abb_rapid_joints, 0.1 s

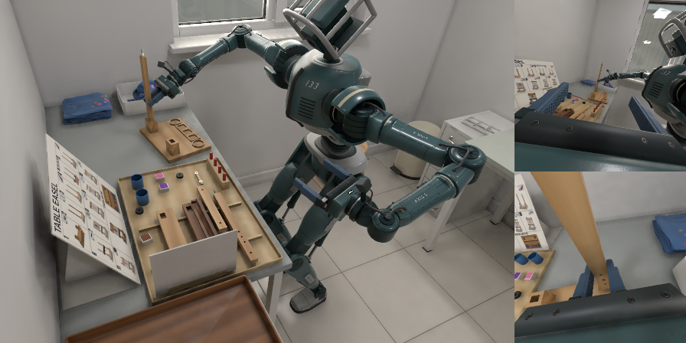R joints 114 84 -129 105 -120 15 -148, 556 -417 153, 85 18 -49, 21 -98 0, 23. L joints 86 114 -98 108 9 78 -104, 302 380 302, 34 -93 14, -94 -35 0, 110. Torso joints 355. Base. Camera 779 981 876, -37 -70 -61, -90 42 6
T_ROB_R: MoveAbsJ [113.6,83.6,-129.3,104.5,-120.4,15.4,-148.0], vmax, fine, tool0;
T_ROB_R: g_MoveTo 23.4;
T_ROB_L: MoveAbsJ [85.7,114.3,-97.8,107.6,8.8,78.3,-103.7], vmax, fine, tool0;
T_ROB_L: g_MoveTo 110.0;
Set_torso [354.8];
Set_base [0.0,0.0,0.0];

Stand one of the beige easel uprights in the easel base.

T_ROB_R: MoveAbsJ [112.5,83.4,-129.2,104.4,-122.0,15.0,-146.3], vmax, fine, tool0;
T_ROB_R: g_MoveTo 0.0;
Set_base [-0.1,0.0,0.0];
